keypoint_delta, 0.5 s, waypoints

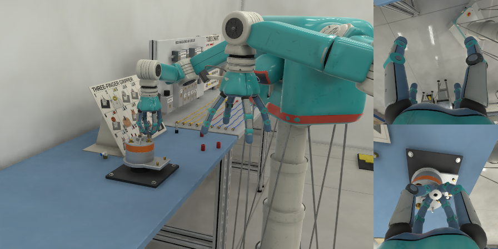R -118 388 1320, 2 100 0, 51 -1 -86, 16, tips 0 -15 122, 15 0 123, 0 14 123, -15 0 123. L 117 231 827, 0 100 0, -22 0 97, 126, tips 0 73 123, 73 0 123, 0 -73 123, -73 0 123. Base. Camera 536, 1 26 96, 100 -3 0

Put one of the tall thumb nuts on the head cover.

R498501498532499486470500512t499523485i468500475m497467475r534500474 L499500499501501501501501501 B500500500
